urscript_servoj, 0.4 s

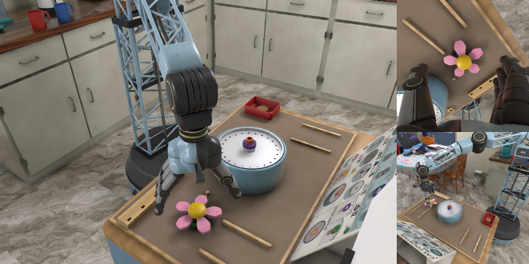R joints 49 97 54 26 120 -68 -75, 780 -579 99, 0 0 -100, -66 -75 0, 152, tips 0 -92 176, 30 91 178, 0 90 178, -30 91 178. Torso joints 777. Camera 1179 -950 666, -59 57 -58, 71 70 -4
servoj([0.8615, 1.6988, 0.9424, 0.4604, 2.0954, -1.1888, -1.3066])
rq_move(0)
set_thumb([0.000, -0.092, 0.176])
set_index([0.030, 0.091, 0.178])
set_middle([0.000, 0.090, 0.178])
set_ring([-0.030, 0.091, 0.178])
set_torso([0.777])

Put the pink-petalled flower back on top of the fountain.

servoj([0.8646, 1.6904, 0.9365, 0.4694, 2.1011, -1.1895, -1.3038])
set_index([0.030, 0.090, 0.179])
set_torso([0.765])
